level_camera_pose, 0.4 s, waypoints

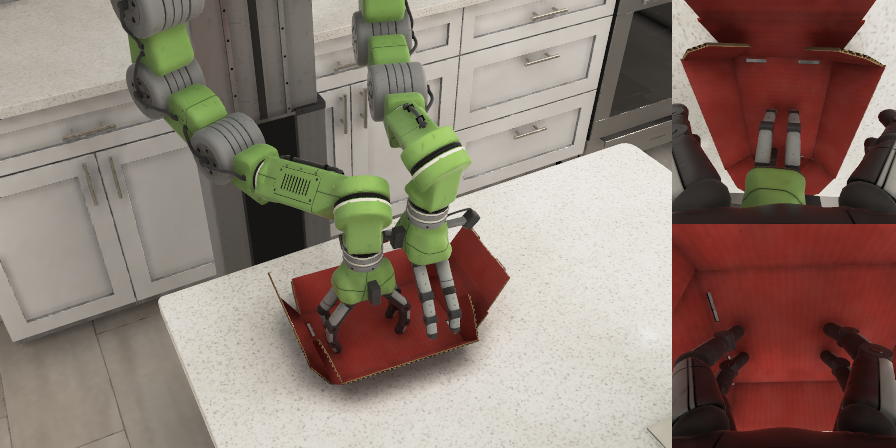R 17 905 819, 0 100 -1, 94 0 35, 88, tips 18 -52 146, 18 52 146, -18 53 146, -18 -53 147. L 96 839 843, -8 100 3, 35 6 -94, 126, tips 18 101 127, 18 -103 129, -18 -102 129, -18 101 129. Base. Camera 923, -2 64 77, 100 3 0
R504726455500600499594500535088t500500500i500500500m500500500r500500500 L524710461492600503535506406126t500500500i500500500m500500500r500500500 B500500500

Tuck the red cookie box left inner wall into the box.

R504730455500600501594500534090i500503501r500507502 L526718456488599511535515407126t500501500r500501499
